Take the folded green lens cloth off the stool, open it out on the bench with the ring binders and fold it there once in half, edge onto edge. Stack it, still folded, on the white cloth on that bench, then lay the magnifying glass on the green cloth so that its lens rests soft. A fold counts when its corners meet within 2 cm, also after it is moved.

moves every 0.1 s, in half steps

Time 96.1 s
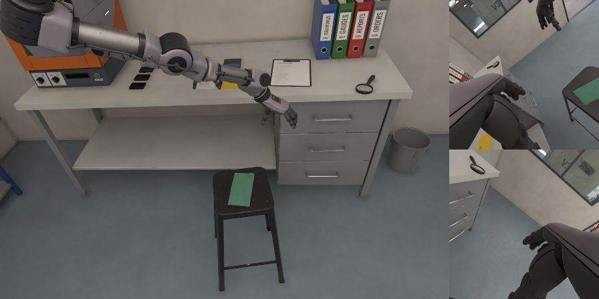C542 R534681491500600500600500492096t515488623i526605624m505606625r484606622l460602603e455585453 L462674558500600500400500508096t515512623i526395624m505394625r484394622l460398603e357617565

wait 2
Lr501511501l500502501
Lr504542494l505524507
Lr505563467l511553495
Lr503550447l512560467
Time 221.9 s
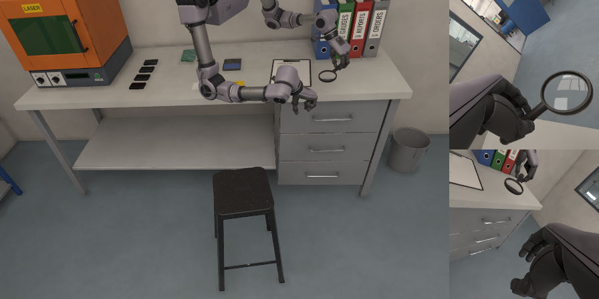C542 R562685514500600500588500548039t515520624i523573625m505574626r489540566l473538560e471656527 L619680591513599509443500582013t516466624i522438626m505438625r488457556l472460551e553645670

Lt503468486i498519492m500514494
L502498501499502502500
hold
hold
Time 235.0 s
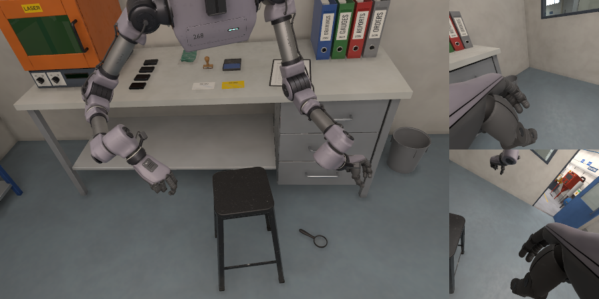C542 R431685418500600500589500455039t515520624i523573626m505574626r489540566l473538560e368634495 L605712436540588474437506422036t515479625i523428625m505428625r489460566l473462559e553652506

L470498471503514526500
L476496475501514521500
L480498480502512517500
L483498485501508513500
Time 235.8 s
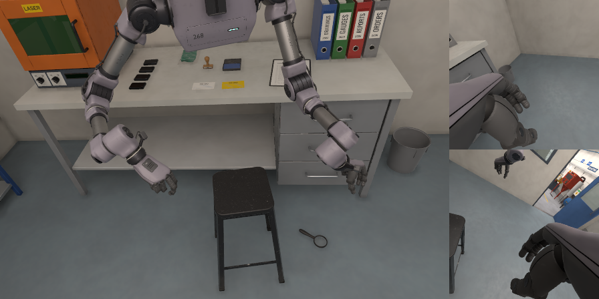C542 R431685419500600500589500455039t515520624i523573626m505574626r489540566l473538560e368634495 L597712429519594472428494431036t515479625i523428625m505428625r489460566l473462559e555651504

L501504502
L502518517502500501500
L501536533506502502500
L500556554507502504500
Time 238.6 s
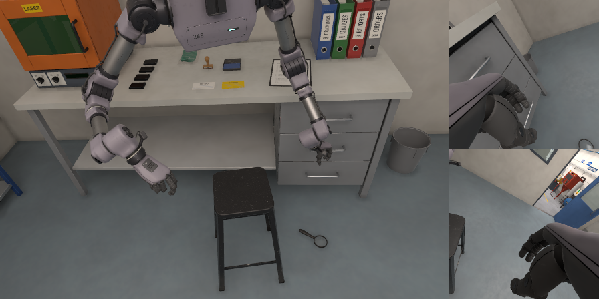C542 R431685418500600500589500455039t515520624i523573626m505574626r489540566l473538560e368634495 L595766517504600497424501435036t515479625i523428625m505428625r489460566l473462559e557653550

R500506500 L500506500
R500512500e500512500 L500512500e499514502
R500520500e498522499 L500520500e501522504
R500526500e498528499 L499526502e500528506
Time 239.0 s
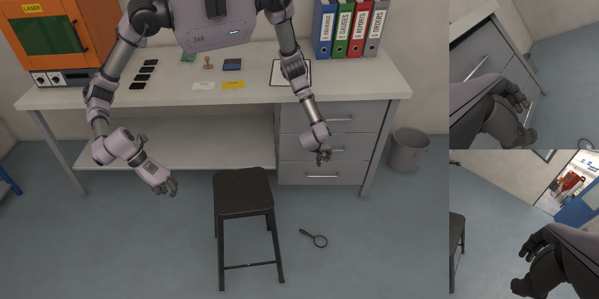C542 R431689419500600500589500455039t515520624i523573626m505574626r489540566l473538560e368637495 L595769518504600497424501435036t515479625i523428625m505428625r489460566l473462559e557656550

R500532500e498532499 L500532500e499532502
R500538500e500538500 L500538500e499540502
R500544500e500544500 L500544500e501544498
R500550500e504548501 L500550500e500546494
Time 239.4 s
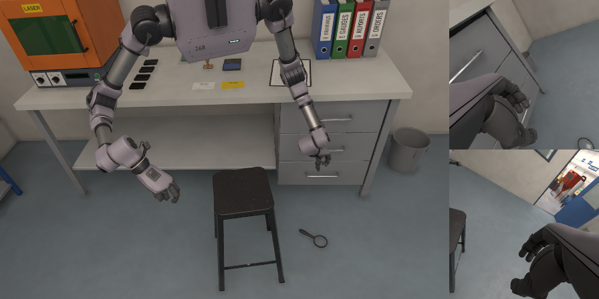C542 R431697419500600500589500455039t515520624i523573626m505574626r489540566l473538560e368645495 L595778518504600497424501435036t515479625i523428625m505428625r489460566l473462559e557664550

R500552500e506548502 L501552498e499546489
R500548500e504546501 L500550500e500544494
R500546500e502544501 L500546500e501544498
R500544500e500544500 L499544502e499544502
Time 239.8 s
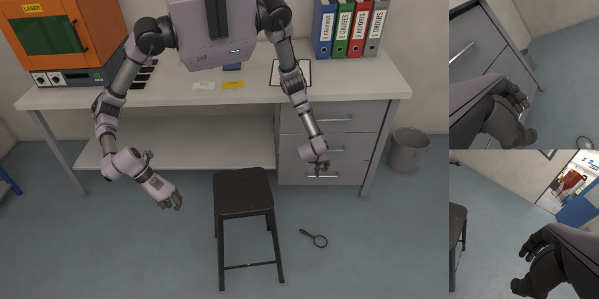C542 R431708419500600500589500455039t515520624i523573626m505574626r489540566l473538560e369655495 L595788517504600497424501435036t515479625i523428625m505428625r489460566l473462559e557673548

R500542500e500544500 L500542500e499544502
R500540500e500542500 L500542500e499542502
R500544500e500544500 L500544500e500544500
R500546500e502544501 L500546500e500544500
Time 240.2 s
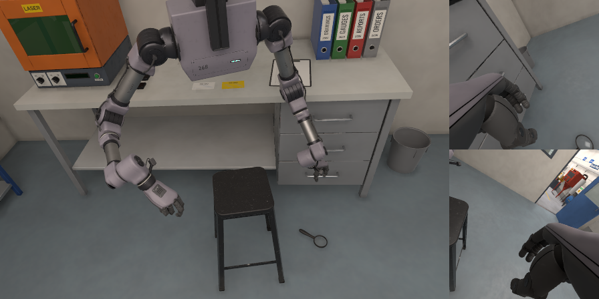C542 R431717418500600500589500455039t515520624i523573626m505574626r489540566l473538560e369664495 L595797517504600497424501435036t515479625i523428625m505428625r489460566l473462559e557682548

R500542500e500542500 L500542500e501542502
R500542500e500542500 L500542500e500542500
R500542500e500542500 L500542500e500542500
R500540500e500542500 L500540500e499542502
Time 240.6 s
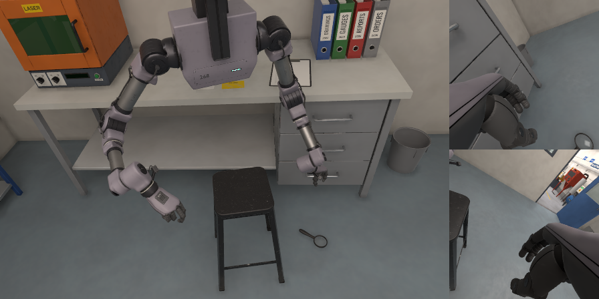C542 R431726419500600500589500455039t515520624i523573626m505574626r489540566l473538560e369673495 L595806517504600497424501435036t515479625i523428625m505428625r489460566l473462559e557691548

R500540500e498540499 L500540500e501542504
R500544500e500544500 L500544500e500544500
R500542500e500542500 L500544500e500542500
R500542500e500544500 L500542500e499542502
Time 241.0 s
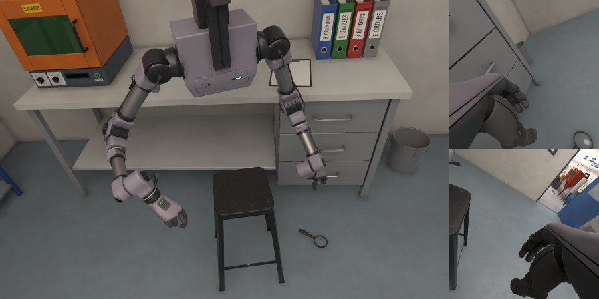C542 R431735419500600500589500455039t515520624i523573626m505574626r489540566l473538560e369682495 L595815517504600497424501435036t515479625i523428625m505428625r489460566l473462559e557701548

R500544500e500544500 L500544500e500542500
R500544500e500544500 L500544500e500542500
R500546500e502546501 L500546500e501544498
R500542500e500544500 L500542500e499542502
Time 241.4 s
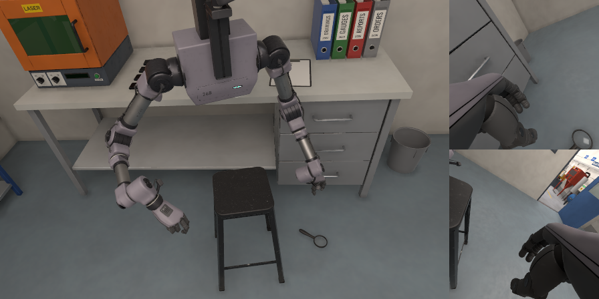C542 R431744418500600500589500455039t515520624i523573626m505574626r489540566l473538560e369691495 L595825518504600497424501435036t515479625i523428625m505428625r489460566l473462559e557710548

R500540500e500542500 L500540500e501542502
R500542500e500542500 L500542500e500542500
R500542500e500542500 L500542500e500542500
R500544500e502544501 L500544500e500542500
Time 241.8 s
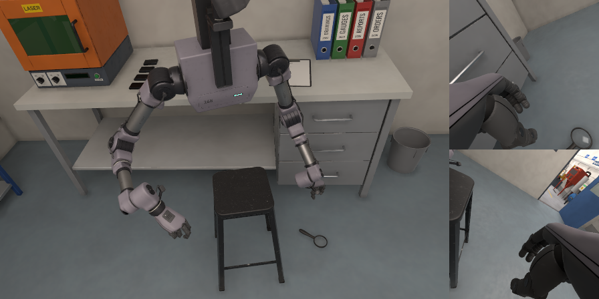C542 R431753419500600500589500455039t515520624i523573626m505574626r489540566l473538560e369700495 L595833517504600497424501435036t515479625i523428625m505428625r489460566l473462559e557719548

R500540500e500542500 L500540500e501542502
R500542500e500542500 L500542500e499542502
R500542500e500542500 L500542500e499542502
R500542500e500544500 L500542500e499544502
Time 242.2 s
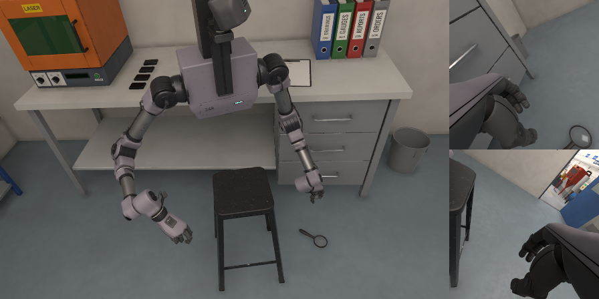C542 R431762419500600500589500455039t515520624i523573626m505574626r489540566l473538560e369709495 L595842517504600496424501435036t515479625i523428625m505428625r489460566l473462559e557728548

R500542500e500542500 L500542500e499542502
R500544500e500544500 L500544500e500544500
R500546500e502544501 L500546500e501544498
R500542500e500542500 L500542500e500542500
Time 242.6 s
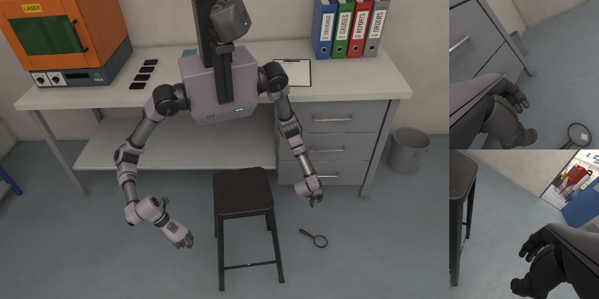C542 R431771419500600500589500455039t515520624i523573626m505574626r489540566l473538560e369718495 L595852518504600497424501435036t515479625i523428625m505428625r489460566l473462559e557737548

R500542500e500542500 L500542500e499542502
R500542500e500542500 L500542500e500542500
R500542500e500542500 L500542500e500542500
R500538500e498540499 L500538500e501542504
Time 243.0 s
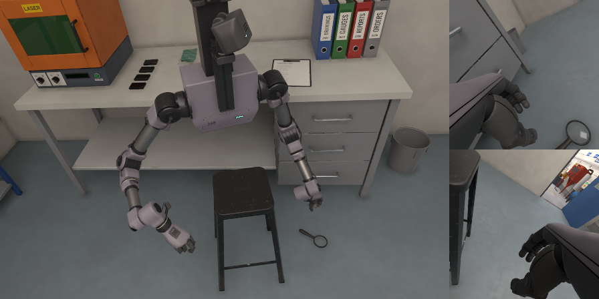C542 R431780419500600500589500455039t515520624i523573626m505574626r489540566l473538560e369727495 L595860517504600497424501435036t515479625i523428625m505428625r489460566l473462559e557746548

R500532500e495536497 L500532500e501540513
R500526500e495530497 L500526500e501534513
R500518500e497520497 L500518500e500522506
R500512500e500512500 L500512500e500512500
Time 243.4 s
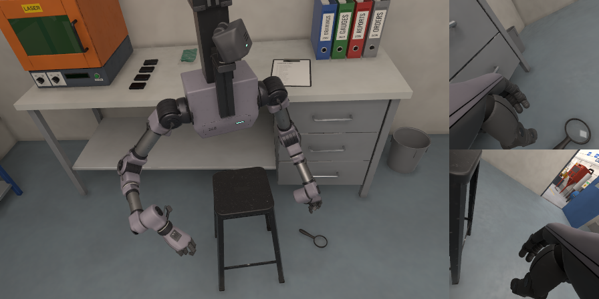C542 R431785419500600500589500455039t515520624i523573626m505574626r489540566l473538560e368734495 L595865518504600497424501435036t515479625i523428625m505428625r489460566l473462559e557753550

hold
hold
hold
hold
R500504500 L500504500
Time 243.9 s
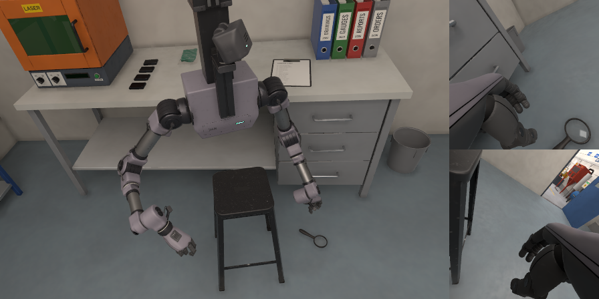C542 R431785419500600500589500455039t515520624i523573626m505574626r489540566l473538560e368734495 L595866518504600497424501435036t515479625i523428625m505428625r489460566l473462559e557753550

R500510500e500510500 L500510500e500510500
R500520500e500522500 L501520498e500522500
R500532500e500532500 L500532500e501532502
R500540500e500540500 L500540500e500538500
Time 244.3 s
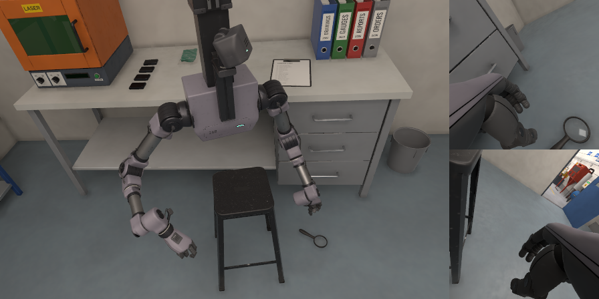C542 R431791419500600500589500455039t515520624i523573626m505574626r489540566l473538560e368738495 L595871517504600497424501435036t515479625i523428625m505428625r489460566l473462559e557757550

R500548500e504546501 L500548500e499544496
R500556500e505550503 L500556500e499546487
R500550500e504548501 L500552500e500546492
R500546500e502546501 L500546500e501544498
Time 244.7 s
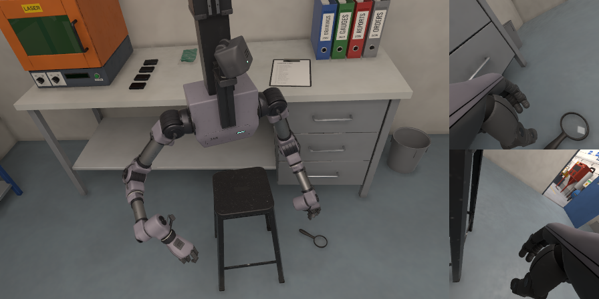C542 R431801419500600500589500455039t515520624i523573626m505574626r489540566l473538560e369748495 L595882517504600496424501435036t515479625i523428625m505428625r489460566l473462559e557767548

R500544500e500544500 L500544500e500542500
R500546500e502546501 L500546500e500544500
R500544500e500544500 L500544500e500544500
R500542500e498544499 L500542500e501544504
